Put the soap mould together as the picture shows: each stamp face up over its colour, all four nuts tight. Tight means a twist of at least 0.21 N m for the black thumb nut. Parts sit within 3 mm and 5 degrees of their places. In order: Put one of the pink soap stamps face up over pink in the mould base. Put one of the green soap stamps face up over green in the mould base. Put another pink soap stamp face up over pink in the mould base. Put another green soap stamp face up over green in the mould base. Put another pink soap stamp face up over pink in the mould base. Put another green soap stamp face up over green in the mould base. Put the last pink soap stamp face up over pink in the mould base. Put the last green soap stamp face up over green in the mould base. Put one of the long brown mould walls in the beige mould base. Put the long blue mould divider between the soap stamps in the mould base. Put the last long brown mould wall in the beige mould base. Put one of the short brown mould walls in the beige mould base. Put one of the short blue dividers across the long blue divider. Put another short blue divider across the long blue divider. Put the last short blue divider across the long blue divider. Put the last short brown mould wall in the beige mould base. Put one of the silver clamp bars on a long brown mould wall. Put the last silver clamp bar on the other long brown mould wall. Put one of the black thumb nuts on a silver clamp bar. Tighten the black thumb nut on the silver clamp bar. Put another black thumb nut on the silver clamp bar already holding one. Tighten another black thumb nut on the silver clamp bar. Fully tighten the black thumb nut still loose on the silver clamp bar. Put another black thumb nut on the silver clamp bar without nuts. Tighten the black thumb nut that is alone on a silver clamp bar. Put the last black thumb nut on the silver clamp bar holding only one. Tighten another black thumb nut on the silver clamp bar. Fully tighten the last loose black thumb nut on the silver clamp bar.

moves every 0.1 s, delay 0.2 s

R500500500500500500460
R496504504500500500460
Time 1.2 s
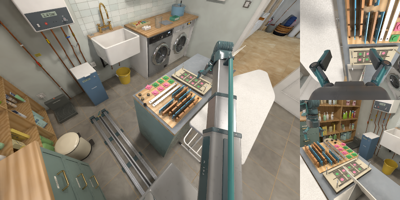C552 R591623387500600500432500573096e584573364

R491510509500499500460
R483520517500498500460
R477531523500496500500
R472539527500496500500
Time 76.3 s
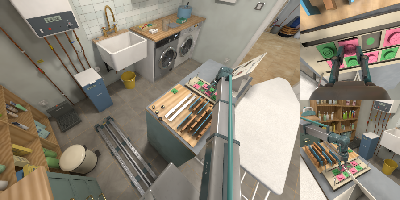C552 R637674412500600508448493585032e627617385

R500505500494500500500
R500506501494500500500
R500505501495500500500
hold
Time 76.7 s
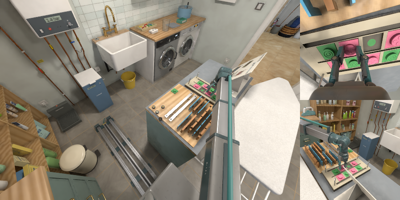C552 R637675412500600506448495585032e627618386

R500502501498500500500
hold
hold
hold
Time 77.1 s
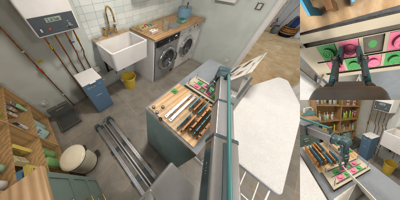C552 R637676412500600500448500585032e627619389

R500501500500500500518
hold
hold
hold
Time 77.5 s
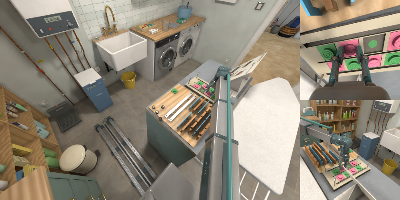C552 R637676412500600499448500585037e627619390

hold
hold
R500494501
R498484501
R488476502
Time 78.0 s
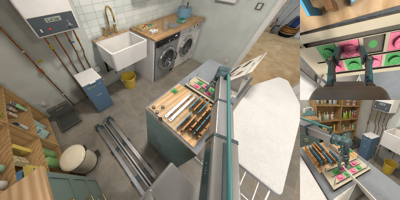C552 R637676412500600499448500585050e627619390

R471473505
R454476507
R443482509
R438488510500499500500
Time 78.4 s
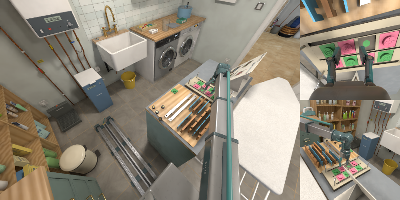C552 R631668413500600500448500585050e624613390

R437493510
R437495511
R436498510
R436500511
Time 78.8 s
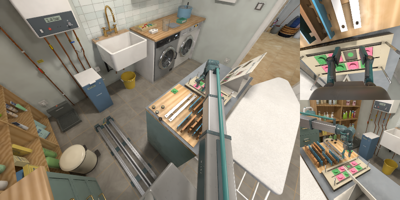C552 R611664417500600500447500585050e606609393

R436502510
R437504510501499500500
R437506510
R440509510
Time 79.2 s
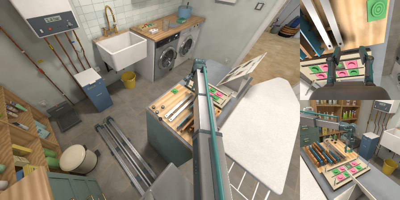C552 R591664420500600499447500585050e586608396

R446512509500499501500
R456515508
R469516505
R481514503
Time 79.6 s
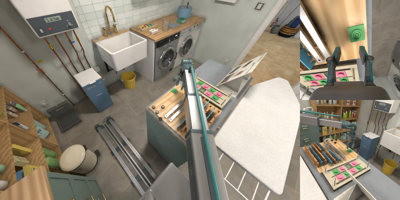C552 R569667424500600500446500584050e568611398

hold
hold
hold
hold
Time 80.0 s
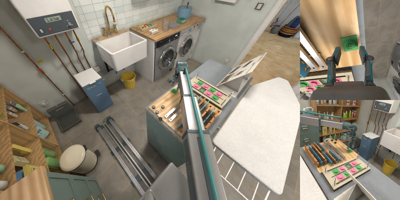C552 R562672425500600500446500584050e560615400

R500508500
R500515500
R500519500
R501517500
R501513500
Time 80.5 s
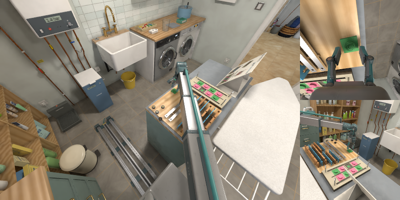C552 R562674425499600500446500584050e560617400

R500509500
R500505500
hold
hold
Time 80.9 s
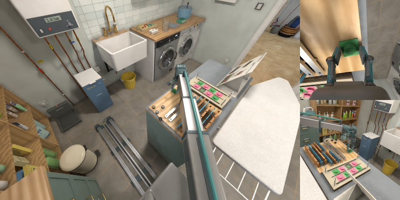C552 R562679425499600500446500584050e561621400

hold
R500500500500500500460
R500500500500500500460
R500500500500500500460
hold
R500500500500500500460
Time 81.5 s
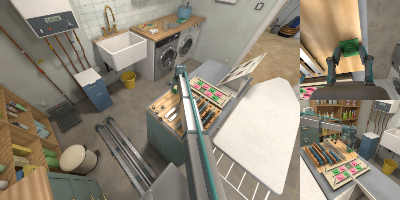C552 R562679425500600500446500584050e561622400

R500500500500500500467
hold
hold
hold
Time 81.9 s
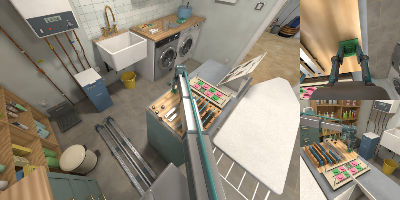C552 R562679425499600500446500584032e561622400

R500498500
R500495500
R500490500
R500484500
R500477500
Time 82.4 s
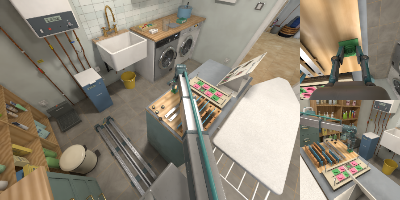C552 R562679425499600500446500584032e561621400

R500477500
R500485500
hold
hold
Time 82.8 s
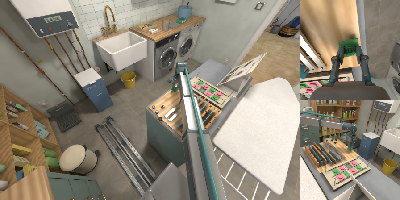C552 R562672425500600500446500584032e561615400

hold
R510495500
R523490500501500500500
R542487500501501500500
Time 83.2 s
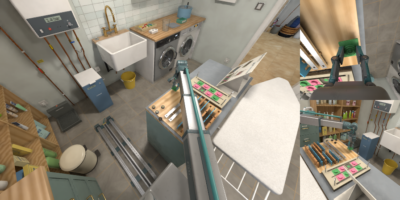C552 R562671425499600500446500584032e561614400

R554488500502501500500
R564491500502501500500
R567494500503501500500
R569496500503501499500
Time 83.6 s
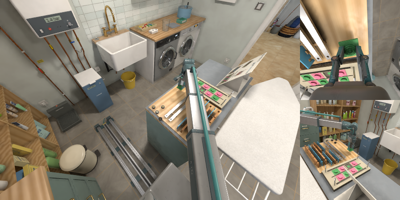C552 R573667425499600501446499584032e571611399

R569497500503501499500
R569500500
R568502500502501500500
R564506499502501500500
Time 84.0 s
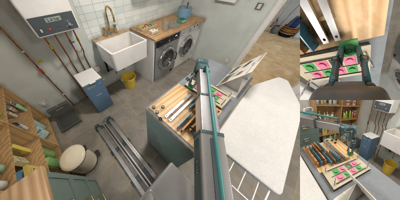C552 R600665425500600505447496585032e591609398

R557509499502501500500
R543513499
R529516500502500499500
R515512500
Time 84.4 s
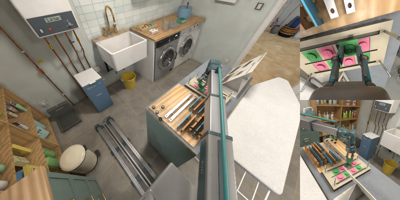C552 R621667424499600507448493585032e611611397

hold
R501501500500500500500
hold
hold
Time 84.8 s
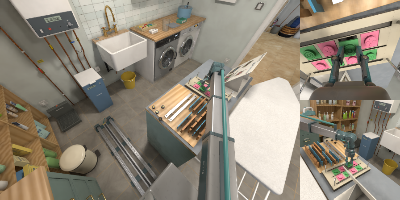C552 R627671424500600509448493585032e618615396

R499504501
R499507501
R499509501
R499507500
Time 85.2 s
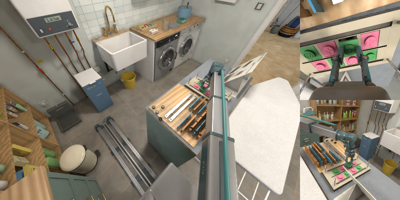C552 R627672424500600508448493585032e618615396

R499505498
R499503496
R500502496499501500500
R500502497498501500500
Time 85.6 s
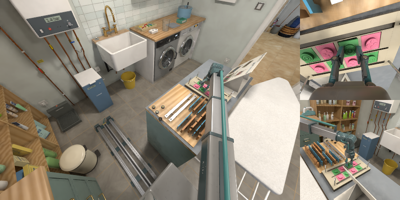C552 R626674425500600508448493585032e618617396

R500504499496500500500
R500505500494500500500
R500506501494500500500
R500505501495500500500
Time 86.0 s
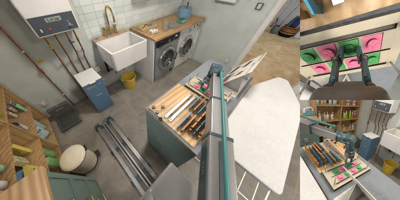C552 R627675424500600507449494586032e618618397

R499503501497500500500
hold
hold
R500502501500500500518
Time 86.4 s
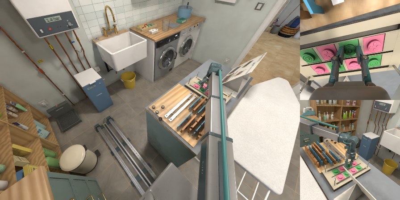C552 R627676424500600500449500586032e618619401

hold
hold
hold
hold
R500500500
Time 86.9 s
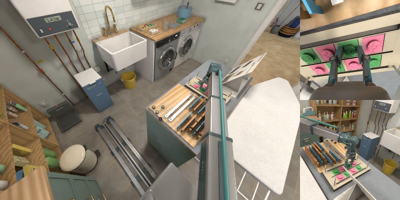C552 R626676424500600500449500586045e618619401

R500498499
R499490497
R497482491
R491477476500498500500
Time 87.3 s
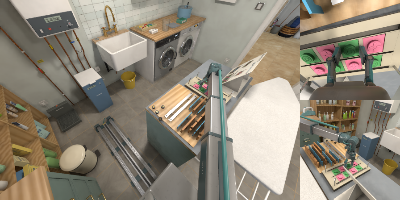C552 R627676424500600500449500586050e618619401

R485479460500497500500
R481481447500495500500
R479484441500495500500
R479487439500495500500
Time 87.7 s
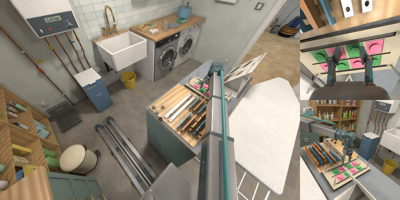C552 R623669415500600500447500585050e615614394

R478489439500495500500
R478489440499495500500
R478490440499495500500
R478491439499496500500
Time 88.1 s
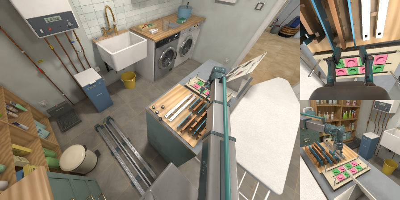C552 R616664394500600501442500581050e608609373

R479493438500495501500
R479495438500495501500
R479497440500495500500
R480500444500496500500
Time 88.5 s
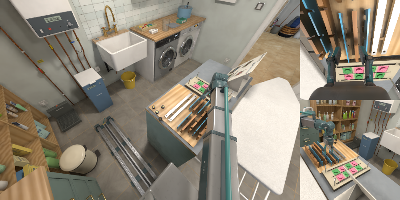C552 R608661373500600500437500578050e600607353

R482503450499496500500
R486508462
R490511474499498500500
R495509486
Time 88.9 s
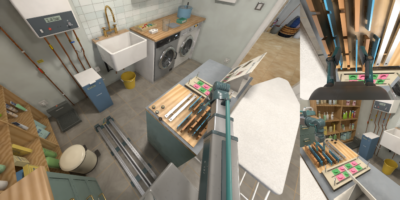C552 R601661354500600500433500574050e593606333

hold
R500501499
hold
hold
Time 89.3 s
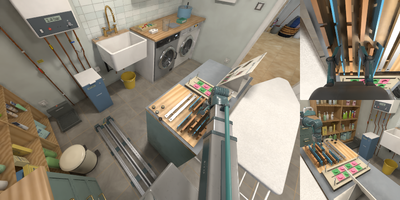C552 R599664349500600500432500573050e591609326

R500500500500500500470
hold
hold
hold
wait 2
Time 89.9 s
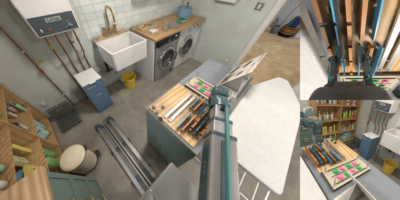C552 R600664349500600500432500574036e591609326

R500502500
R500509501
R500517501
R500521501
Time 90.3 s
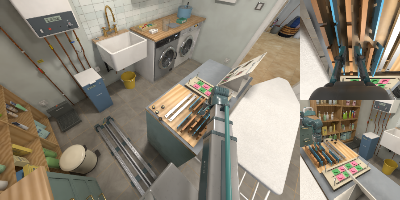C552 R600664349500600500432500574020e591609326

R499521501
R499516500
R500513500
hold
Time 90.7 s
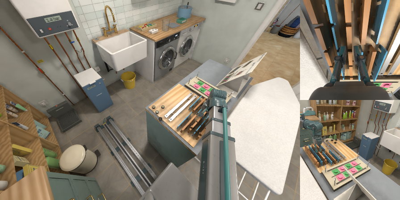C552 R600670350500600500432500574020e591614326

hold
R500501500
hold
hold
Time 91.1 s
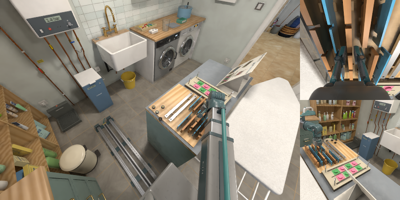C552 R599674350500600500432500574020e591617326

hold
R500500500500500500480
hold
hold
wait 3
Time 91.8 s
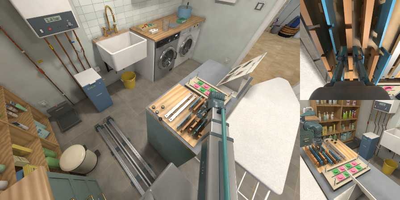C552 R599674350500600500432500574012e591617326

hold
R500498500
R500496500
R500492500
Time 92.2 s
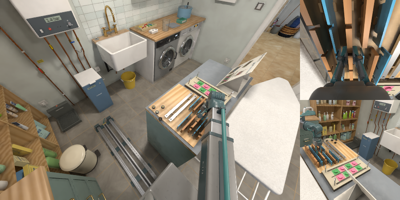C552 R599674350500600500432500574011e591617326

R500488500
R500481500
R500475500
R500467500
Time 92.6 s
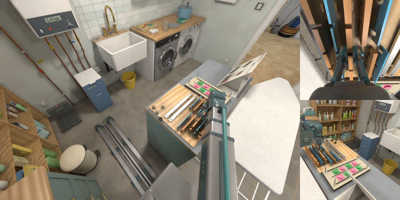C552 R599672350500600500432500574011e591615326

R500465500
R500473500
hold
hold
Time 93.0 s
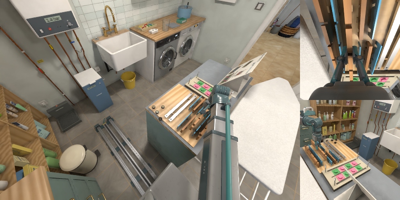C552 R600662350500600500432500574011e591607326

hold
R502489504501503500500
R505480509501508500500
R510475517501514500500
R514478523500519500500
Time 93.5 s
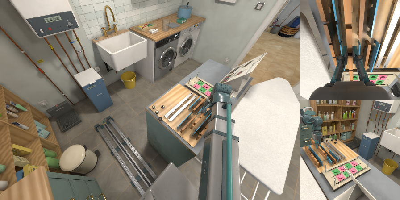C552 R600658350500600500432500574011e591604327

R517482528500521500500
R518485529501523500500
R518489529501523501500
R518491529501523501500
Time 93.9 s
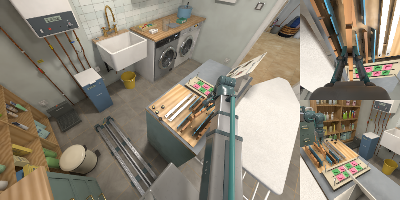C552 R603651356500600501446499584011e595597333

R518493529501522501500
R518494530501522500500
R518495531501523500500
R518495531501523500500
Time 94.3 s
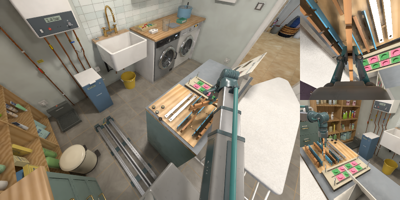C552 R610646367499600502474498596011e601594343

R519496532501523500500
R519497532501522501500
R520499532501522501500
R520500533501523501500
